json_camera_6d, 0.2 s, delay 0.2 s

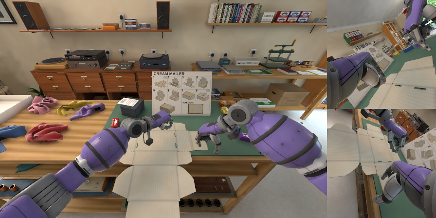R 188 165 530, 15 88 45, -74 -21 64, 37, tips 15 11 124, 15 83 126, 6 44 74, -10 40 66. L 32 85 637, 41 45 79, -61 78 -12, 0, tips 16 -39 123, 17 -52 124, 6 -44 74, -10 -40 65. Base. Head 0 36. Camera 1363, 0 -81 -59
{"right": {"position": [0.188, 0.165, 0.530], "rotation": [-0.659, 0.427, -0.619, -0.738, -0.208, 0.642], "gripper": 0.037, "thumb": [0.015, 0.011, 0.124], "index": [0.015, 0.083, 0.126], "middle": [0.006, 0.044, 0.074], "ring": [-0.010, 0.040, 0.066]}, "left": {"position": [0.032, 0.085, 0.637], "rotation": [0.674, 0.435, -0.597, -0.613, 0.780, -0.124], "gripper": 0.000, "thumb": [0.016, -0.039, 0.123], "index": [0.017, -0.052, 0.124], "middle": [0.006, -0.044, 0.074], "ring": [-0.010, -0.040, 0.065]}, "base": [0.000, 0.000, 0.000], "head": [0.001, 0.629]}

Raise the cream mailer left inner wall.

{"right": {"position": [0.189, 0.195, 0.550], "rotation": [-0.660, 0.426, -0.619, -0.737, -0.209, 0.643], "gripper": 0.038, "thumb": [0.015, 0.010, 0.125], "index": [0.015, 0.083, 0.125], "middle": [0.006, 0.044, 0.074], "ring": [-0.010, 0.040, 0.066]}, "left": {"position": [0.033, 0.115, 0.656], "rotation": [0.674, 0.434, -0.598, -0.613, 0.780, -0.124], "gripper": 0.001, "thumb": [0.015, -0.035, 0.124], "index": [0.016, -0.058, 0.125], "middle": [0.006, -0.043, 0.074], "ring": [-0.010, -0.040, 0.065]}, "base": [0.000, 0.000, 0.000], "head": [0.002, 0.629]}
